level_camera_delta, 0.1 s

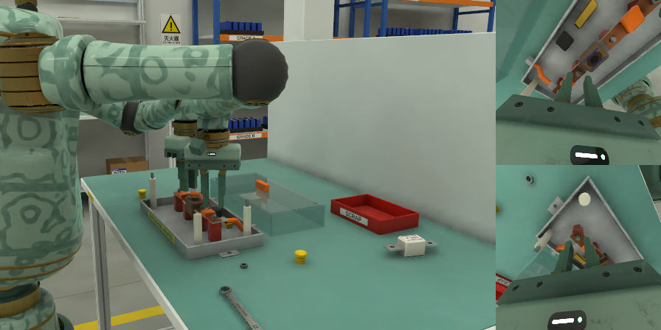R -71 300 965, 0 100 1, -100 0 5, 21. L -140 301 1101, 0 100 0, -54 0 -84, 21. Base. Camera 392, 0 22 97, 100 0 0

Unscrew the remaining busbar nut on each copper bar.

R501510499 L499509500
